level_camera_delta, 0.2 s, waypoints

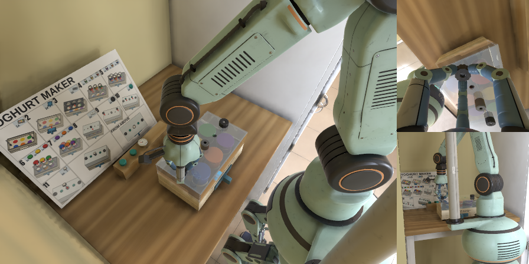R -22 561 325, 0 100 0, 0 0 100, 23, tips 0 -20 145, 17 9 145, -16 9 144. Base. Camera 1527, 3 78 63, 100 -4 0

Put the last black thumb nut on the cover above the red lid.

R500500501500553500485t500520489i474488483m524484483 B500500500
